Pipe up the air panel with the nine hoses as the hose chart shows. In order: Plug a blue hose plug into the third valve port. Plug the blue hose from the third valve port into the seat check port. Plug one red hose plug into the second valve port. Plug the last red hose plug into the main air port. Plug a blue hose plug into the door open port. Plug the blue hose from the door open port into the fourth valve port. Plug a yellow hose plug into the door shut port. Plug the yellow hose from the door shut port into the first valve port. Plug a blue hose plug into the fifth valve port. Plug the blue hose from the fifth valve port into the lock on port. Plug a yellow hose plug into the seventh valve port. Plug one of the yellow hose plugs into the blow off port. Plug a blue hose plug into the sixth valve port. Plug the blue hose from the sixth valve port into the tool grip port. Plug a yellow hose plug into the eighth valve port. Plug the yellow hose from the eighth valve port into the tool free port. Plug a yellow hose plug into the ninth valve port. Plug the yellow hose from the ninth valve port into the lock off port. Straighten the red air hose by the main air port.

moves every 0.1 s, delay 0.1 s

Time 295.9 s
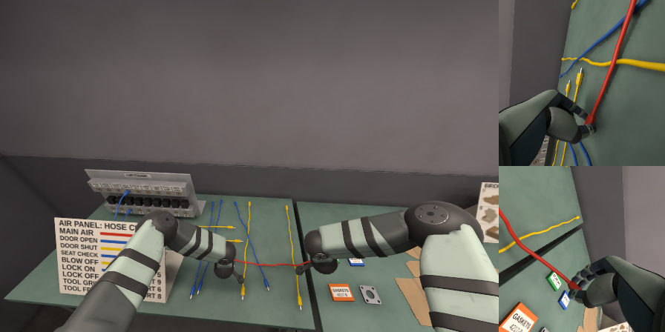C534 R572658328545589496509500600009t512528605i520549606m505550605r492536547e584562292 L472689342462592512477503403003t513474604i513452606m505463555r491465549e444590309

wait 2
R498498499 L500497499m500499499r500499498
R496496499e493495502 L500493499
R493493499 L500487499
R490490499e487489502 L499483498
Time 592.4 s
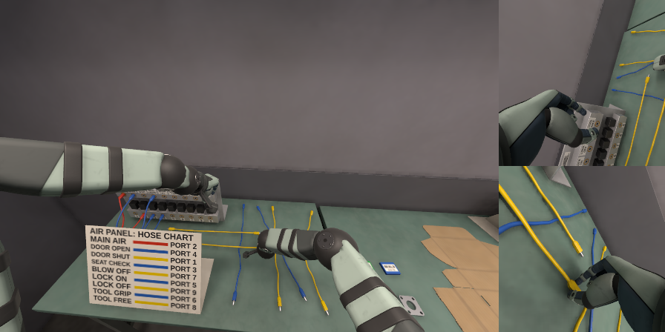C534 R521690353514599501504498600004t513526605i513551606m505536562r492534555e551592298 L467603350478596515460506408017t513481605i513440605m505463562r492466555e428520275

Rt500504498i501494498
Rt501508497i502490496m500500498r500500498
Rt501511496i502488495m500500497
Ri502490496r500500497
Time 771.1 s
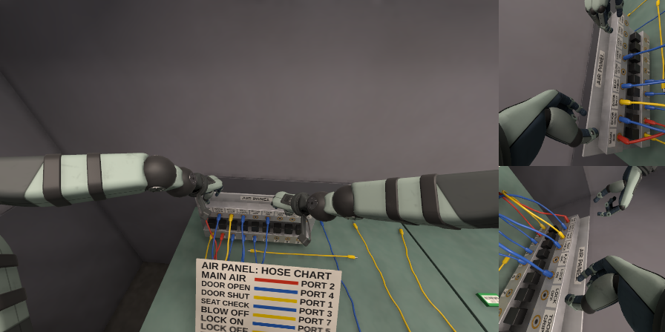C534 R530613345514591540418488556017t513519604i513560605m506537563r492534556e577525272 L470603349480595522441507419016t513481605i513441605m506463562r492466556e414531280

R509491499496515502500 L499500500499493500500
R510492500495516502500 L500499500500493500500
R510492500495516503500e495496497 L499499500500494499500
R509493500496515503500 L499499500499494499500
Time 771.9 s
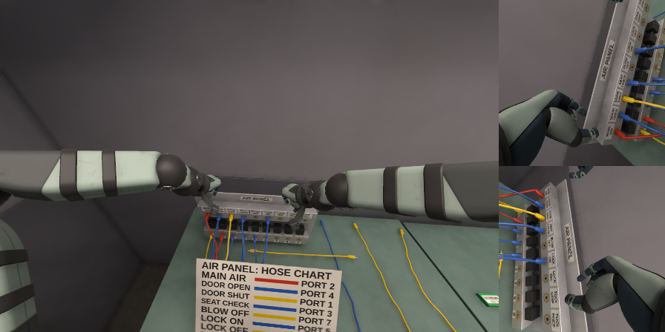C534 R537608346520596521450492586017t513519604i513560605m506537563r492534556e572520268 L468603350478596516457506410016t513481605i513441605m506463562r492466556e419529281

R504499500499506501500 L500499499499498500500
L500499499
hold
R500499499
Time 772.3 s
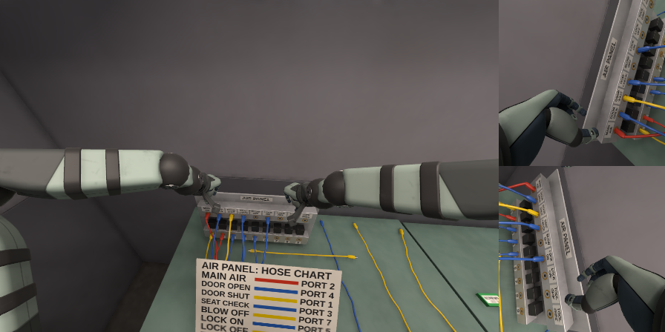C534 R538608346520596518456492590017t513519604i513560605m506537563r492534556e570520268 L468603350478596515460505409016t513481605i513441605m506463562r492466556e420528281

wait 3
R501500499
R501502498
hold
hold
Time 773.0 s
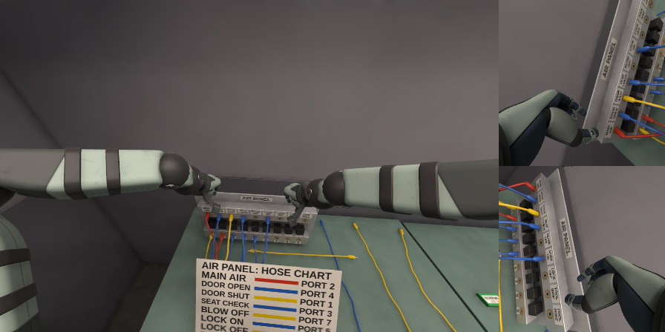C534 R539608346520596518456492590017t513519604i513560605m506537563r492534556e570520268 L468603350478596515460505409016t513481605i513441605m506463562r492466556e420528281

R500499499
hold
B500499500
B501493500
B502483500
B503472500
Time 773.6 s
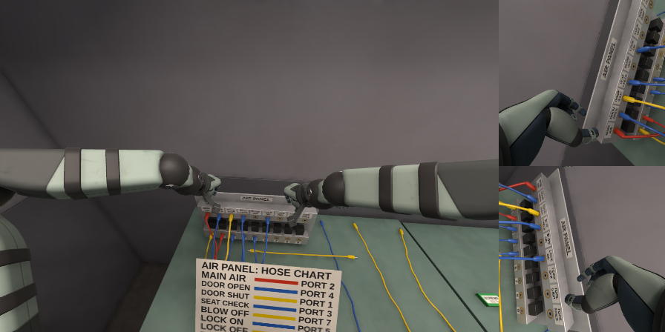C534 R539608346520596518456493590017t513519604i513560605m506537563r492534556e571520268 L469603350478596515460505409016t513481605i513441605m506463562r492466556e421528281

B503462500
B504454499
B505447499
R500499498500500500500 B506441500
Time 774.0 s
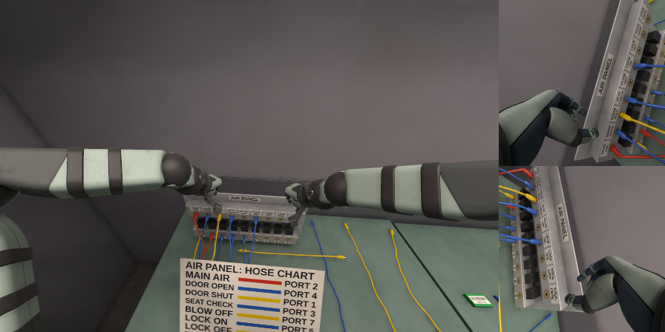C534 R539609346520596518456492590017t513519604i513560605m506537563r492534556e574520268 L469603350478596515459505409016t513481605i513441605m506463562r492466556e424528282

B506437500
B506436500
B506434500
B506435500
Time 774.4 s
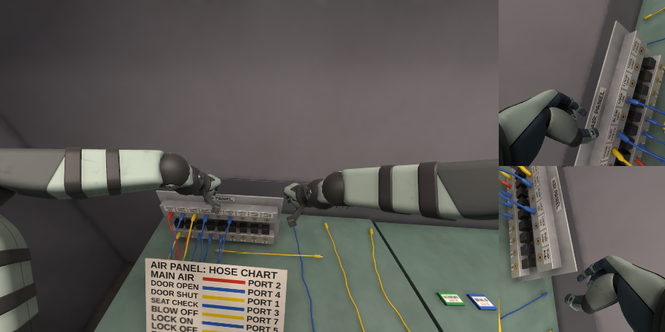C534 R538608346520596518456493590017t513519604i513560605m506537563r492534556e574520268 L469603350478596515460505409016t513481605i513441605m506463562r492466556e424528281

B506438499
B506443499
B505449500
B504456500
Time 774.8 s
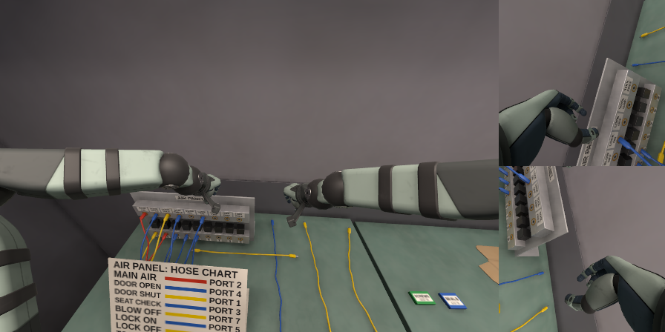C534 R538609346520596518456492590017t513519604i513560605m506537563r492534556e569520268 L468603350477596515460505409016t513481605i513441605m506463562r492466556e419528282

R496499499 B503464500
B503474500
B502484500
hold
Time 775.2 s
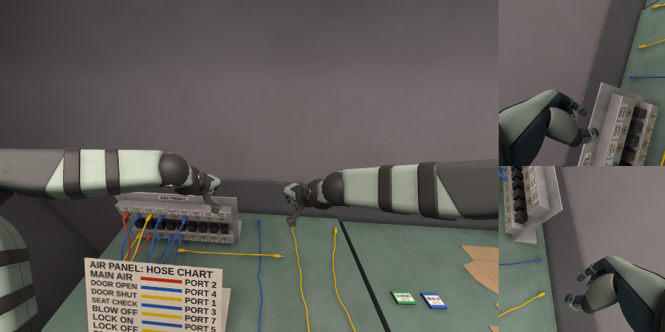C534 R538609346520596518456492590017t513519604i513560605m506537563r492534556e569520268 L468603350477596515460505409016t513481605i513441605m506463562r492466556e419528281

hold
hold
hold
hold
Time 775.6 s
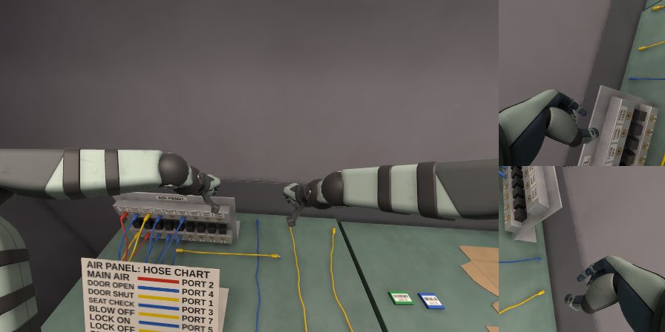C534 R539608346520596518456493590017t513519604i513560605m506537563r492534556e571520268 L469603350478596515460505409016t513481605i513441605m506463562r492466556e421528281

hold
R501504499500501501500
R498509498500503501500
R495516498499504501500
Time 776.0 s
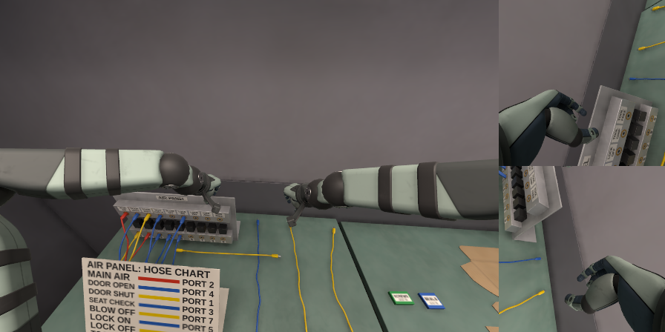C534 R538609346520596518457492590017t513519604i513560605m506537563r492534556e570520269 L468603350478596515460505409016t513481605i513441605m506463562r492466556e420528281

R493523498499506501500
R493531498499508501500
R493537498499509502500
R493539499499509502500
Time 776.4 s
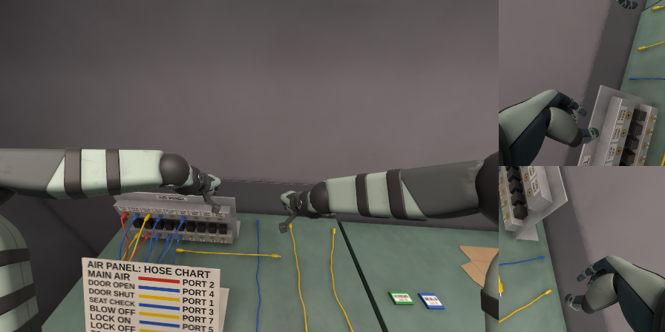C534 R536621346520597514466494594017t513519604i513560605m506537563r492534556e564526277 L468603350478596515460505409016t513481605i513441605m506463562r492466556e420528281

R494540499499509502500
R495540498499509502500
R496539498499509502500
R496539498499509502500
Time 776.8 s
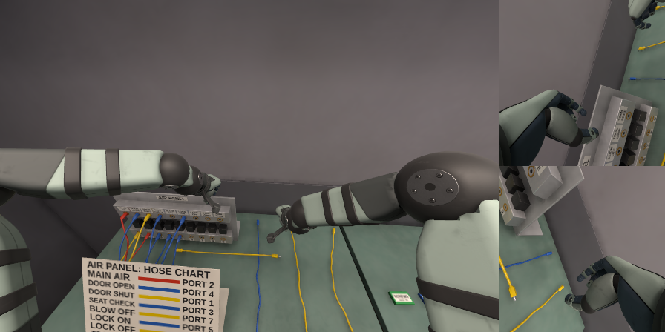C534 R533638345518598509479495598017t513519604i513560605m506537563r492534556e556537286 L468603350478596515460505409016t513481605i513441605m506463562r492466556e420528281

R496539499499510502500
R497539499499510502500
R498539499499509502500
R498539499499509502500
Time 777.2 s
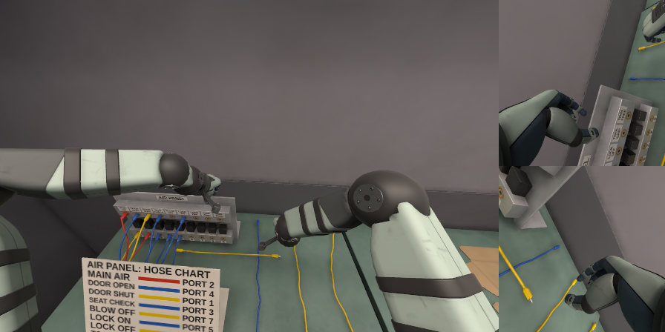C534 R531655345516599505493496600017t513519604i513560605m506537563r492534556e551550294 L468603350478596515460505409016t513481605i513441605m506463562r492466556e420528281

R499539499499509502500
R499539499499508502500
R500538499499508501500
R500534499
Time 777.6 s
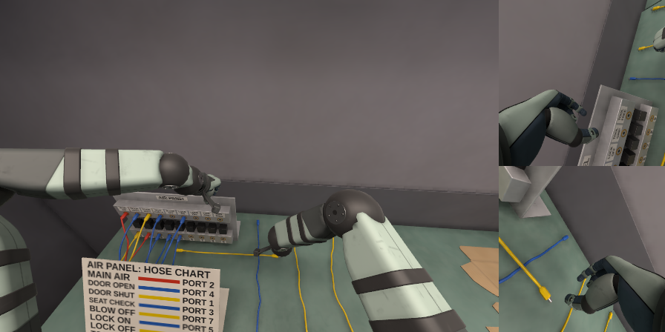C534 R531670345514599501505498600017t513519604i513560605m506537563r492534556e548562297 L468603350478596515460505409016t513481605i513441605m506463562r492466556e420528281

R501528498
R501521498
R501515498
R501507499
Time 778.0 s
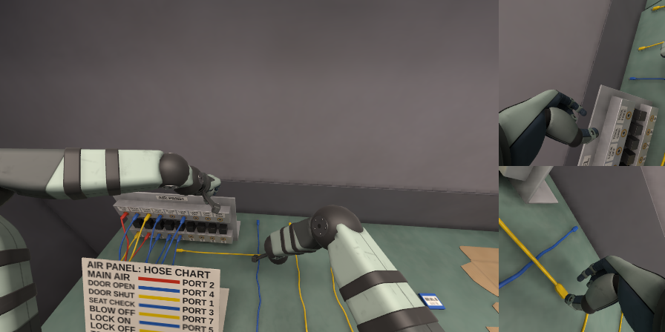C534 R530683345514599500509499600017t513519604i513560605m506537563r492534556e545575298 L468603350478596515460505409016t513481605i513441605m506463562r492466556e420528281

hold
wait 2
R501500499
hold
R501501498
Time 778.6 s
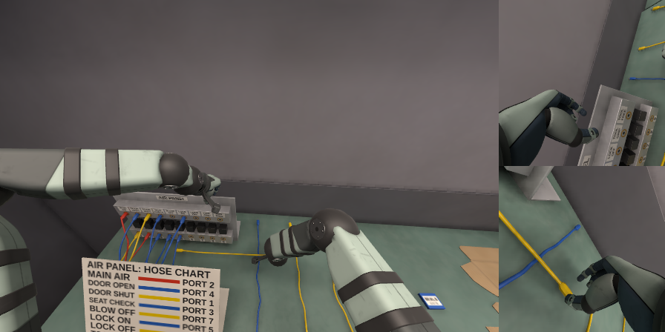C534 R530684345514599500509498600017t513519604i513560605m506537563r492534556e545575299 L468603350478596515460505409016t513481605i513441605m506463562r492466556e420528281

R500502498
R500503497
R500504497
R501504498
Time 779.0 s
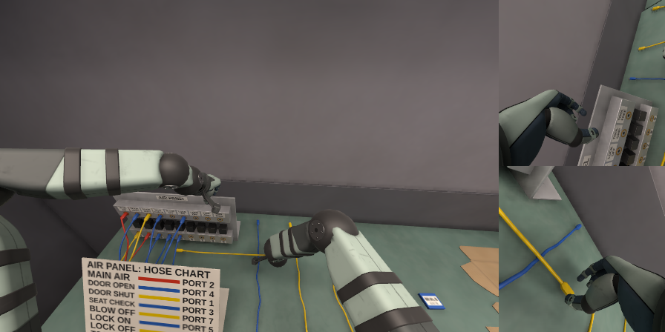C534 R530686345514599500509498600017t513519604i513560605m506537563r492534556e545576299 L468603350478596515460505409016t513481605i513441605m506463562r492466556e420528281

R501504498
R500504498
R500504498
R501504499
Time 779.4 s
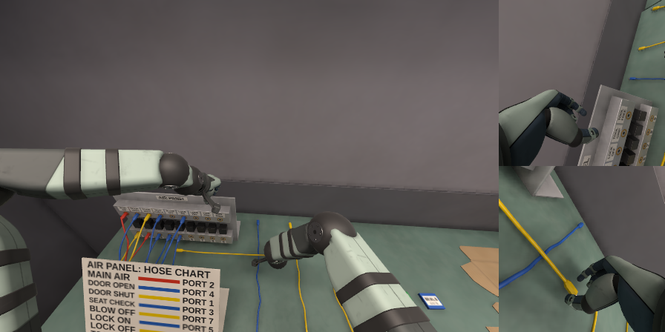C534 R530688344514599500509499600017t513519604i513560605m506537563r492534556e544578299 L468603350478596515460505409016t513481605i513441605m506463562r492466556e420528281

R501504499
R500504499
R500503499
R501502499
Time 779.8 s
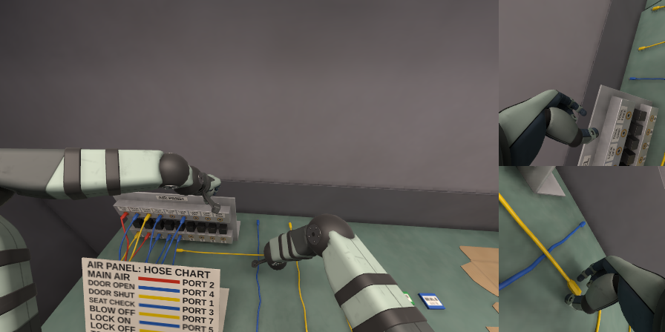C534 R530690344514599500509499600017t513519604i513560605m506537563r492534556e544580298 L468603350478596515460505409016t513481605i513441605m506463562r492466556e420528281

R501502499
hold
R501499499t500501500
R501498499
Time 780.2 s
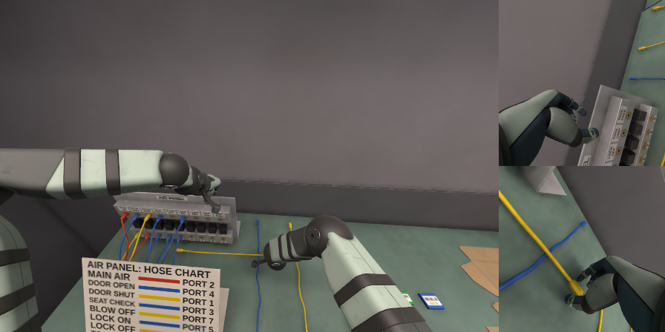C534 R530690344514599500509498600017t513519604i513560605m506537563r492534556e544581299 L468603350478596515460505409016t513481605i513441605m506463562r492466556e420528281

hold
hold
hold
hold
R501499498t500501500
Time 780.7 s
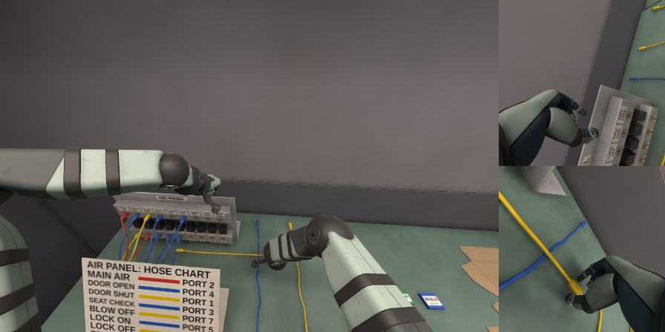C534 R530690344514599500509499600016t513519604i513560605m506537563r492534556e544580298 L468603350478596515460505409016t513481605i513441605m506463562r492466556e420528281

Rt500505500i500496500
R502500499
hold
Rt500504500i500496500
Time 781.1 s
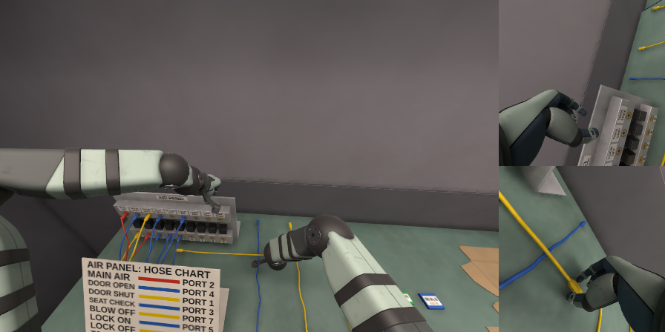C534 R531690344514599500509498600011t513523604i513557605m506537563r492534556e544580298 L468603350478596515460505409016t513481605i513441605m506463562r492466556e420528281

Rt500504500i500496500
Rt500504500i500496500
Rt500504500i500496500
Rt499504500i500496500
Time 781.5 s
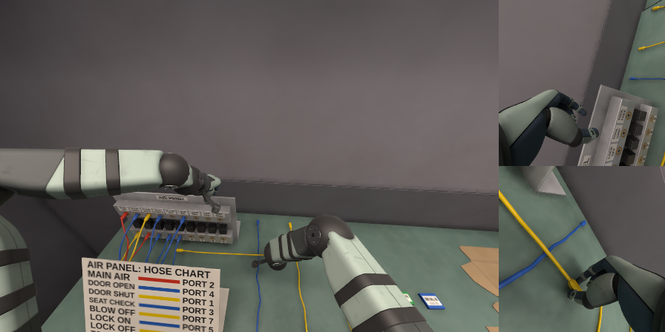C534 R531690344514599500509498600005t513527604i513553605m506537563r492534556e544581298 L468603350478596515460505409016t513481605i513441605m506463562r492466556e420528281

Rt500501500i500499500
Rt500504499i500496499m500500499r500500499
Rt501508497i501492497m500500497r500500498
Rt501510496i502490496r500500497
Rm500500497
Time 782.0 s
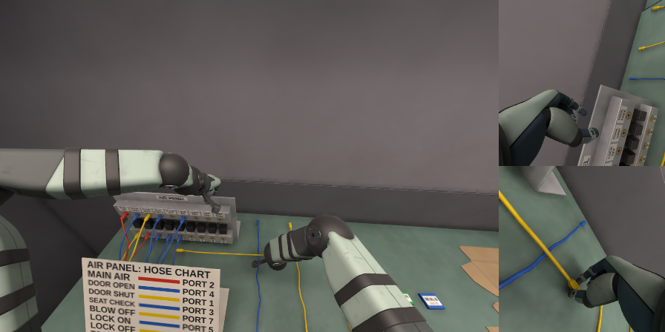C534 R531690344514599500509498600003t513529605i513551605m506537562r492534555e544581298 L468603350478596515460505409016t513481605i513441605m506463562r492466556e420528281

Rt501511497i502490497m500500497r500500498
Rr500500498
Rm500500497r500500498
hold
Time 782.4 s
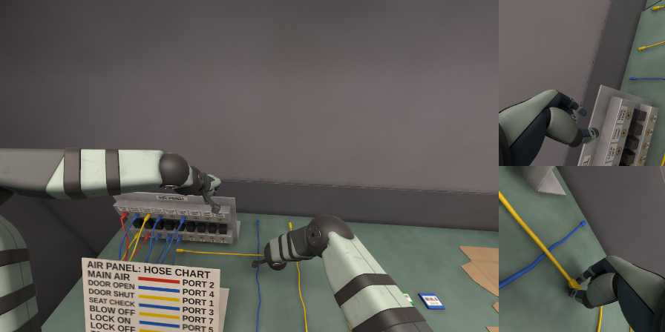C534 R531690344514599500509499600002t513529604i514551605m506537558r492534552e544581298 L468603350478596515460505409016t513481605i513441605m506463562r492466556e420528281

R501498499m500500497r500500498
R503496498 L504499498500499500500
R505494498 L508498496500498499500
R509491498m500500498r500501498 L513499495500497499500
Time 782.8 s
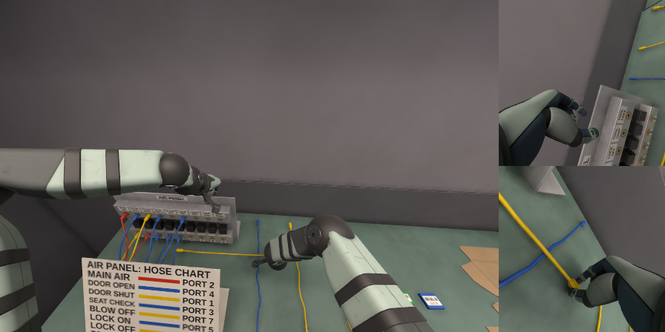C534 R531690344514599500509499600002t513529604i514551605m506537555r492534550e545580298 L469603350478596515460505408016t513481605i513441605m506463562r492466556e421528281

R512487497 L517501494499496499500
R515486496 L521504493499494498500
R517487496 L523505492499493498500
R519490495m500501499r500501499 L523505491499493498500
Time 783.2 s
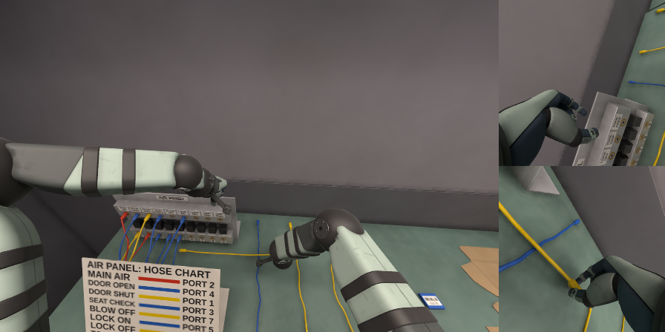C534 R535685343514599500509498600002t513529604i514551605m506537553r492535548e548575299 L475604348479597512466505406016t513481605i513441605m506463562r492466556e427527283

R519493495500500498500 L522506492499493498500
R519494495500501498500 L520508493499493497500
R519495495499501498500 L519508493499493497500
R520495495499501498500 L517509493499493498500
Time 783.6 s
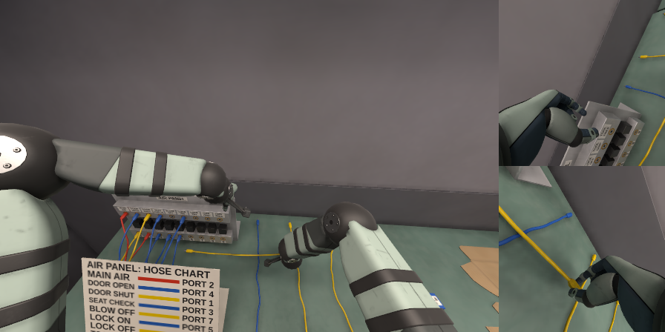C534 R544682342516599500509498600002t513529604i514551605m506538552r491536547e553570299 L485608345482598508477504403016t513481605i513441605m506463562r492466556e440526287

R520495494500501497500 L516509494499493498500
R520496494500501497500 L514510494499493498500
R521496494500501497500 L511511495499493497500
R520496494500501498500 L508511496499494498500
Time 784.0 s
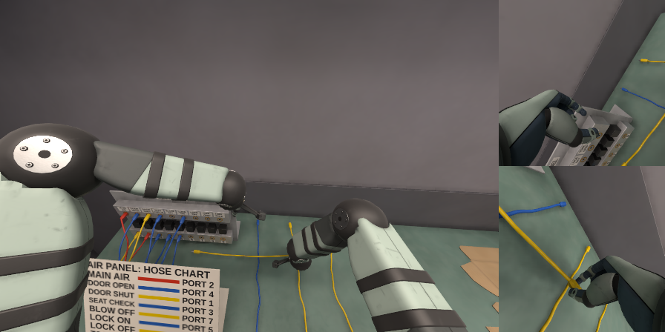C534 R551680340519598499510499599002t513529604i514551605m506538552r491536547e555568299 L491611343484599505486503401016t513481605i513441605m506463562r492466556e446527289

R520496494500501498500 L506511496499495498500
R520496494500501498500 L505512496
R520497493499501497500 L504513497
R521497492499501497500 L503515497
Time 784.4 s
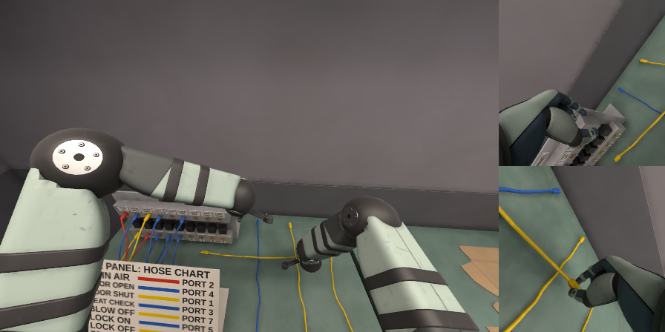C534 R560679338522597499512498599002t513529604i514551605m506538552r491536547e559566298 L494616342486599503494502400016t513481605i513441605m506463562r492466556e451529291

R522497492500501498500 L503515498e506512509
R522497492500501498500 L503516497
R522497492500501498500 L504517498
R522498491500501497500t502510497r500501500 L503519498
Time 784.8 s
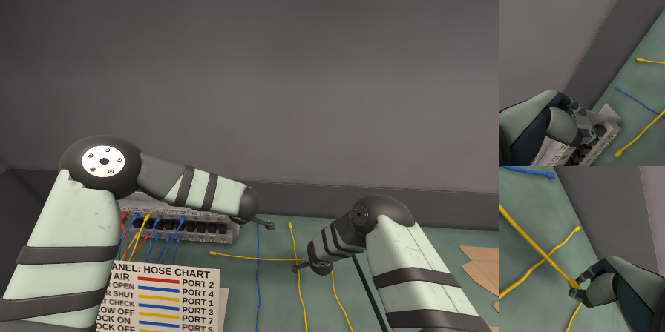C534 R569678335526597498513499599002t513529604i514551605m506538552r491536547e563564298 L496623341486599503493502400016t513481605i513441605m506463562r492466556e453533294

R522498491500501497500 L503519498
R523498491499501497500 L502520498
R523497491499501498500 L501521498
R524498491500501498500 L501522498
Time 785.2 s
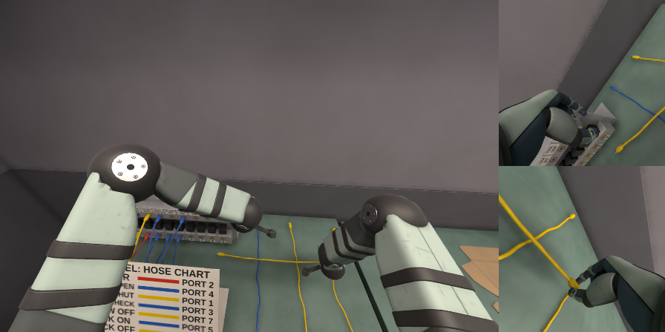C534 R580677331530595497515499599002t514529604i514551605m506538552r491537547e569562296 L497633341486599503493502400016t513481605i513441605m506463562r492466556e458539298

R524498490500501498500 L502523498
R523499490500501498500 L502524498
R524498490500501497500 L501524498
R525499490500501497500 L500526498
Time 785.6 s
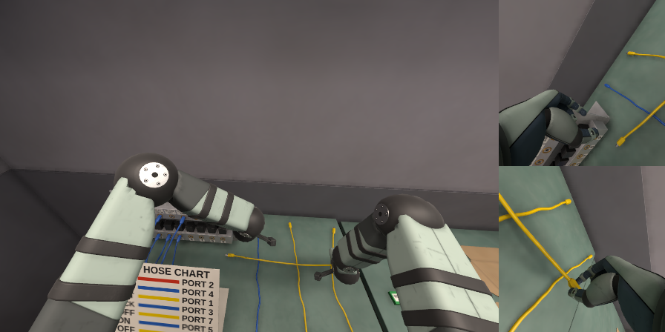C534 R589677328532595496516499599002t514529604i514551605m506538552r491537547e572562296 L498641341486599503493502400016t513481605i513441605m506463562r492466556e461544300

R524499490500501498500 L500526498
R522499490499501498500 L500523498
R519499492 L500519499e503518507
R513499494500500498500 L499514499
